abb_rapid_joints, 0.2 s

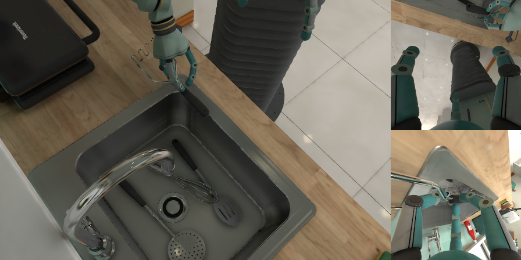R joints 62 68 -62 125 -129 77 158, 481 -259 230, 43 34 -84, 44 73 52, 25, tips 0 -29 146, 13 8 147, -15 9 147. L joints 125 1 -91 71 -101 125 -61, 448 -64 500, 0 0 -100, 0 -100 0, 142, tips 0 82 147, 71 -41 147, -71 -41 147. Torso joints 381. Camera 979 -235 974, -44 3 -90, -8 99 7
T_ROB_R: MoveAbsJ [61.6,67.7,-62.0,125.2,-129.1,77.1,158.4], vmax, fine, tool0;
T_ROB_R: g_MoveTo 25.1;
T_ROB_R: Set_thumb [0.0,-29.2,146.3];
T_ROB_R: Set_index [13.2,8.1,146.7];
T_ROB_R: Set_middle [-14.6,8.7,146.9];
T_ROB_L: MoveAbsJ [124.5,0.6,-90.5,71.0,-101.0,125.2,-60.6], vmax, fine, tool0;
T_ROB_L: g_MoveTo 142.1;
T_ROB_L: Set_thumb [0.0,82.0,146.6];
T_ROB_L: Set_index [71.1,-41.0,146.5];
T_ROB_L: Set_middle [-71.1,-41.0,146.5];
Set_torso [380.8];

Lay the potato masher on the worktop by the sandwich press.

T_ROB_R: MoveAbsJ [55.8,78.9,-59.6,134.7,-126.7,70.6,161.2], vmax, fine, tool0;
T_ROB_R: g_MoveTo 24.3;
T_ROB_R: Set_thumb [0.0,-28.5,146.7];
T_ROB_R: Set_index [12.9,8.0,146.5];
T_ROB_R: Set_middle [-14.5,8.7,147.0];
